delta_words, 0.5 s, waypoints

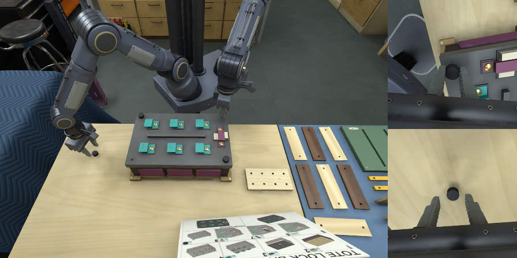R -449 726 426, 0 100 0, -28 0 -96, 42. L 115 605 529, 0 100 0, -27 0 -96, 23. Base. Camera 770, -1 81 59, 100 1 0

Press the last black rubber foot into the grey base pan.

R down 25 near 1 L left 1 down 13 close 23 B500500500
